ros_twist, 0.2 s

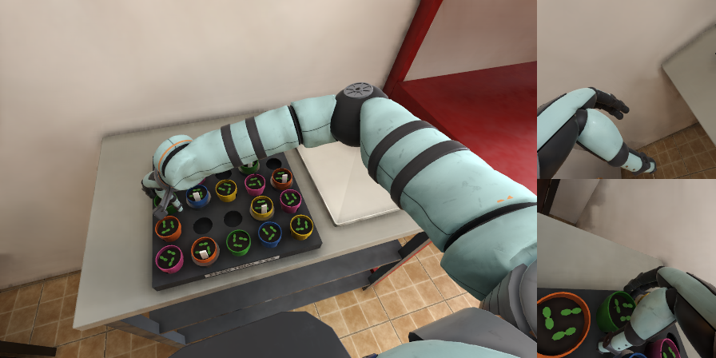R 475 95 60, 0 0 -100, 74 68 0, 69, tips 12 -2 105, 18 79 105, 3 80 105. L 428 350 262, 0 0 -100, -97 -26 0, 68, tips 13 1 105, 18 -80 106, 3 -80 106. Base. Head -18 48. Camera 108 -22 553, 58 -21 -79, -31 -95 3

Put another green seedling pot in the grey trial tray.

right_twist: {linear: {x: 0.000, y: -0.003, z: 0.078}, angular: {x: 0.00, y: 0.00, z: 0.00}}
right_gripper: {position: 0.069}
right_thumb: {thumb_x: 0.000, thumb_y: 0.000, thumb_z: 0.000}
right_index: {index_x: 0.000, index_y: 0.000, index_z: 0.000}
right_middle: {middle_x: 0.000, middle_y: 0.000, middle_z: 0.000}
left_twist: {linear: {x: 0.000, y: 0.000, z: 0.000}, angular: {x: 0.00, y: 0.00, z: 0.00}}
left_gripper: {position: 0.069}
left_thumb: {thumb_x: 0.000, thumb_y: 0.000, thumb_z: 0.000}
left_index: {index_x: 0.000, index_y: 0.000, index_z: 0.000}
left_middle: {middle_x: 0.000, middle_y: 0.000, middle_z: 0.000}
cmd_vel: {linear: {x: 0.000, y: 0.000}, angular: {z: 0.00}}
head: {pan: 0.00, tilt: 0.00}
